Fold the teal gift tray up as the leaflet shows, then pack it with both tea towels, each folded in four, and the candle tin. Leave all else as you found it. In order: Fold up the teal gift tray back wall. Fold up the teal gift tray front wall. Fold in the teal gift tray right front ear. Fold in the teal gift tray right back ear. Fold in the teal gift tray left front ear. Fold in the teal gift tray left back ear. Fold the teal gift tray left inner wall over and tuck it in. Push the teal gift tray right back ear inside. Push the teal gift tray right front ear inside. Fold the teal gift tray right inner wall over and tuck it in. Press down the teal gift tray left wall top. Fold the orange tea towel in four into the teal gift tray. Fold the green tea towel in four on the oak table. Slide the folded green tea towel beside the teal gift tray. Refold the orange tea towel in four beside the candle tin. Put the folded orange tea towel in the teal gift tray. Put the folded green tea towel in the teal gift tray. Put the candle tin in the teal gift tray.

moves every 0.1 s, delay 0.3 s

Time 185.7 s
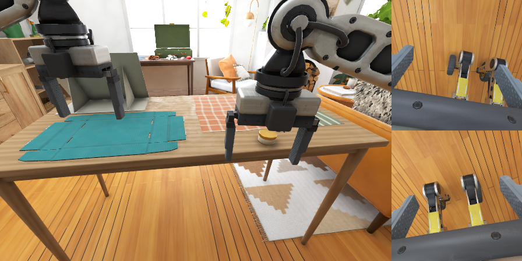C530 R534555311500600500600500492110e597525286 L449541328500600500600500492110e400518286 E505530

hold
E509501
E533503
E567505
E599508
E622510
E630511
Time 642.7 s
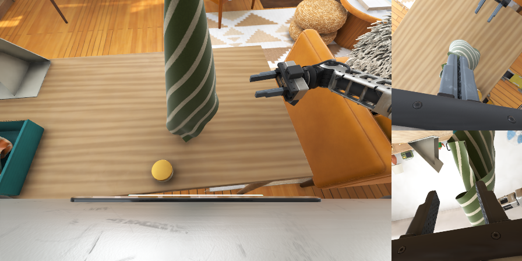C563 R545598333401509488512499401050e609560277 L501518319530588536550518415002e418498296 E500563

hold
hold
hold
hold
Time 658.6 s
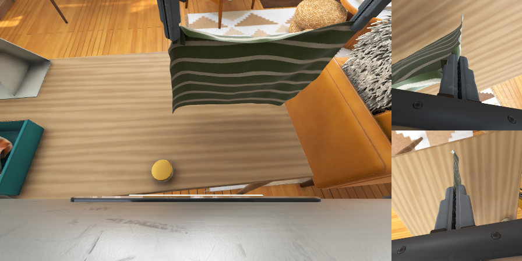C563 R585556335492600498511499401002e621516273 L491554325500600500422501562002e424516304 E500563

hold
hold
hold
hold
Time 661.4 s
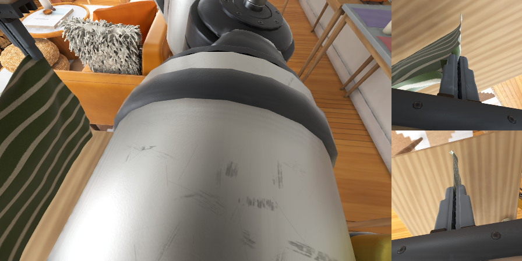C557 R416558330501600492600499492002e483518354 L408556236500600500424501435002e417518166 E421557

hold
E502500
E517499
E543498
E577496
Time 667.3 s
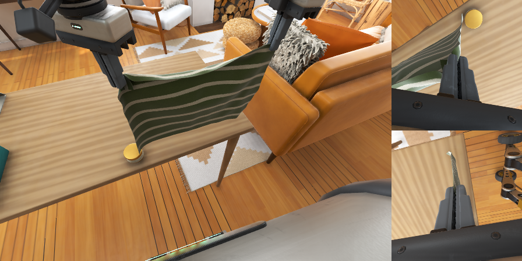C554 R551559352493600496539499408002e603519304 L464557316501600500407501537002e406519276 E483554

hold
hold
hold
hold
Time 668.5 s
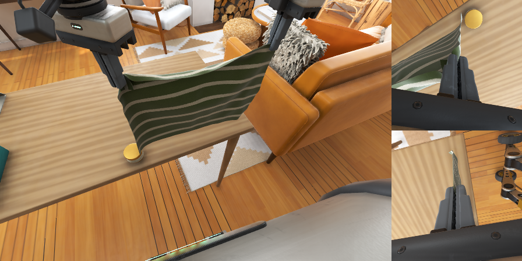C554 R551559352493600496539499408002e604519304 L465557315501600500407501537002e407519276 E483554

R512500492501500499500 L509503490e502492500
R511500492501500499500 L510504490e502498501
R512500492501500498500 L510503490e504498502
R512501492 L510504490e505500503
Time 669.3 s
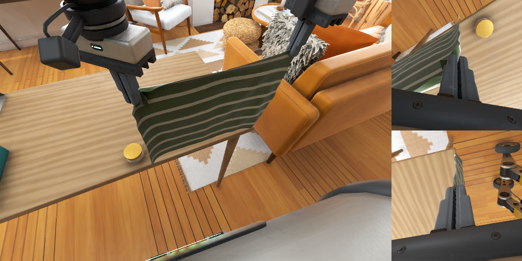C554 R561559345497600499539500408002e611521296 L473560307500600500407500537002e408516276 E483554

R508511494 L506513493
R508512493500500499500 L507512493
R509512493500500499500 L507512493
R509511494500500499500 L507512493
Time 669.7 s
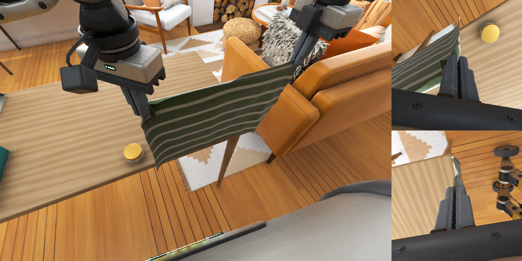C554 R565564342498600500539500408002e615523292 L476566303501600500407501537002e409519277 E483554

R508511494500500498500 L506512493
R507511494 L506512493
R505507496 L504507496
L501502498
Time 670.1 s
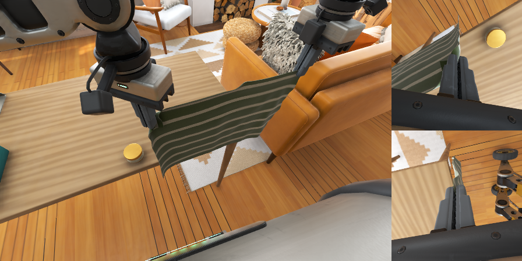C554 R568569339499600499540500408002e618525288 L480571301501600500407501537002e410522279 E483554

hold
hold
hold
hold
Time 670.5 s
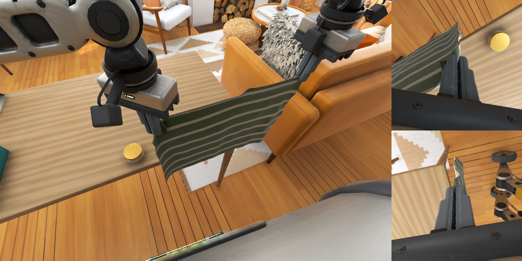C554 R570571338500600499540499408002e619526286 L481574299501600500407501537002e411523279 E483554

hold
hold
hold
hold
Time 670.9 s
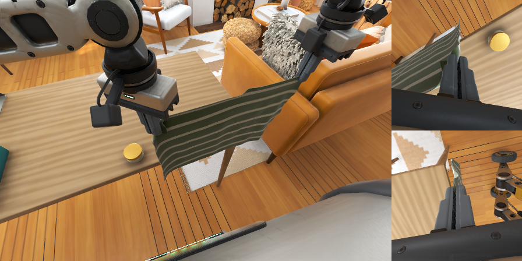C554 R570571338500600499540499408002e619526286 L481574299501600500407501537002e411523279 E483554

hold
hold
hold
hold
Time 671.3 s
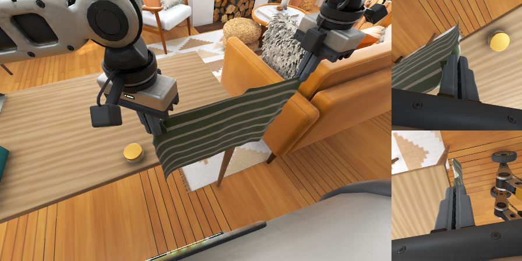C554 R570571338500600499540499408002e619526286 L481574299501600500407501537002e411523279 E483554

hold
hold
hold
hold
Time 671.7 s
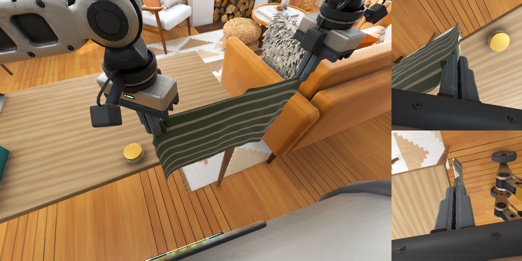C554 R570571338500600499540499408002e619526286 L481574299501600500407501537002e411523279 E483554

hold
hold
hold
hold
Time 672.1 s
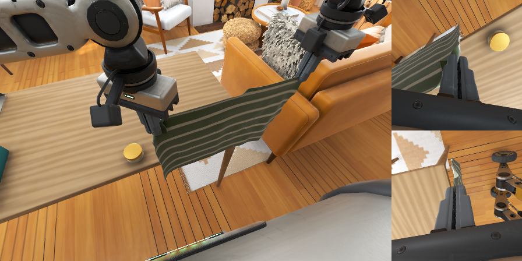C554 R570571338500600499540499408002e619526286 L481574299501600500407501537002e411523279 E483554

hold
hold
R502506503 L501506503
R502512505 L502512505
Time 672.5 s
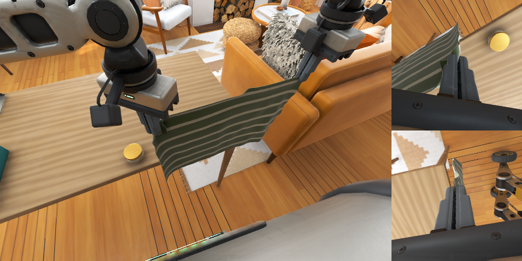C554 R570571338500600499540499408002e619526286 L481574299501600500407501537002e411523279 E483554

R503515506 L502515506
R503514506501500500500 L502515506
R502514505 L503515506
R502514506 L503515507
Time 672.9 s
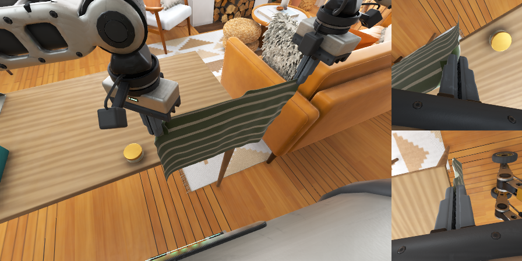C554 R570575339500600499540499408002e619526286 L481577300501600500407501537002e412525280 E483554

R503514506 L502514507
R502513506 L502513507
R499509509 L499509510e502502501
R496505513 L495505513e502497501
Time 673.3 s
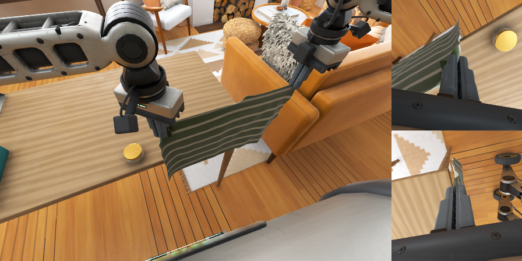C554 R571581342500600500540500408002e618527287 L483584303500600500407501537002e414528281 E483554

R494503515 L494503514e500498500
R493503515 L493503514e500501500
R493502514e491497512 L493503514e499501500
R494502514 L493503515e500501500
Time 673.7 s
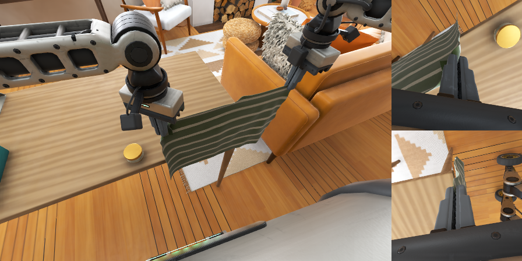C554 R570584346500600500540500408002e617527290 L482587308500600500407501537002e415529281 E483554

R494502515 L494503515e502501501
R494504514 L494503514e502502501
R494502513 L493501513e502502501
R494502512 L493501511
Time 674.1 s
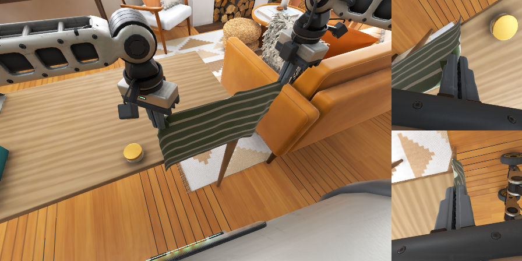C554 R567585353500600500540500408002e613527295 L479588314501600500407501537002e415529281 E483554

R493501512 L493501511
R493501512 L493502512
R493501512 L493501512
R493501512 L493501512
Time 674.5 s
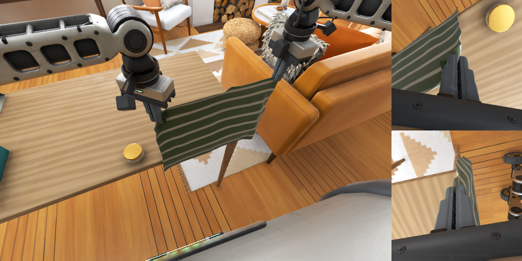C554 R565587358500600500540500408002e608527300 L476589320501600500407501537002e415531281 E483554

R493501512 L493501512
R493502512 L493501511
R493502512 L493501511
R494501512 L493501512
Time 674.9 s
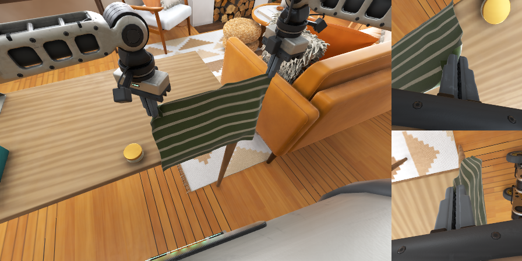C554 R562587363500600500540500408002e604527304 L473590325501600500407501537002e415531282 E483554

R493502513 L492502513
R492503513 L492503513
R492503514 L492503513
R492503514 L491503513
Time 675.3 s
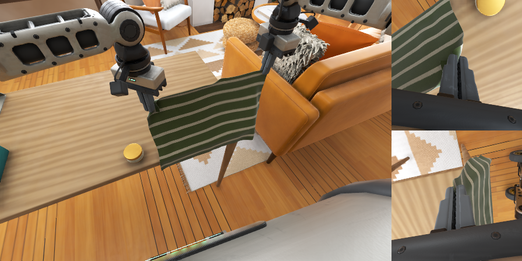C554 R559588369500600500540500408002e599528308 L470590330501600500407501537002e416532282 E483554

R492503514 L491504514
R492503514 L491504514
R492503514 L492503513
R492503513 L493503512
